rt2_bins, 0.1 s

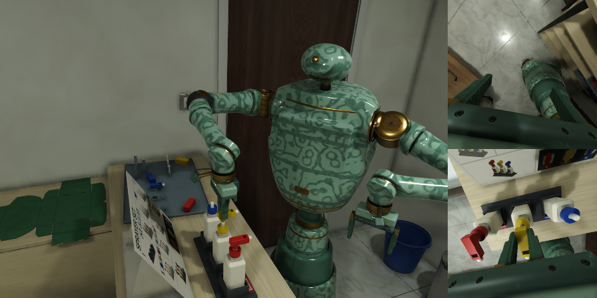R 510 -113 1071, 0 0 -100, -58 -81 0, 19. L 270 282 991, 0 0 -100, 0 -100 0, 110. Base. Camera 1215 376 1694, -74 -52 -42, -58 82 1

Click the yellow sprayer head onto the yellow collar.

0 128 128 126 128 128 128 255 128 128 128 128 128 128 0 128 128 128
